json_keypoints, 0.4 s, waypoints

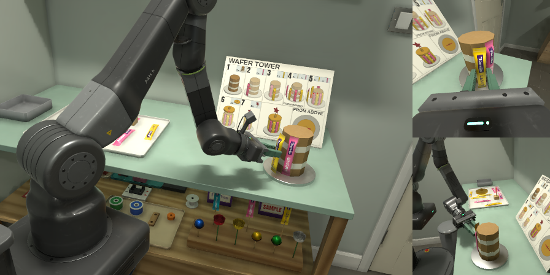R 573 -306 92, 69 -65 -31, -68 -73 0, 23. Base. Camera -304 -429 561, 82 33 -46, 41 -91 9
{"arm": {"points": [489.6, -228.0, 129.7, 587.6, -290.0, 92.0, 558.0, -321.7, 92.1]}, "base": [0.0, 0.0, 0.000]}

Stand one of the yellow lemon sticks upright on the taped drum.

{"arm": {"points": [495.5, -234.2, 127.3, 591.8, -298.0, 89.5, 565.7, -326.0, 89.6]}, "base": [0.0, 0.2, 0.000]}
